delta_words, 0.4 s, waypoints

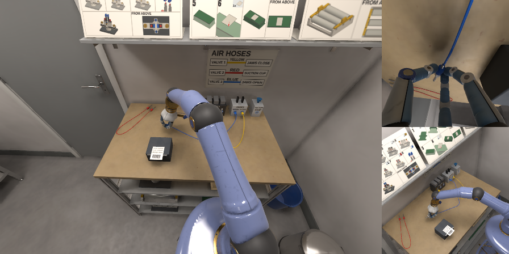R -147 640 610, -27 96 10, -51 -5 -86, 8, tips 0 -25 146, 5 1 148, -6 2 148. Base. Camera 695, 0 73 68, 100 0 0

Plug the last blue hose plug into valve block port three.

R right 24 up 28 away 3 cw 8 open 2t500511496i483492490m518492489 B500500500
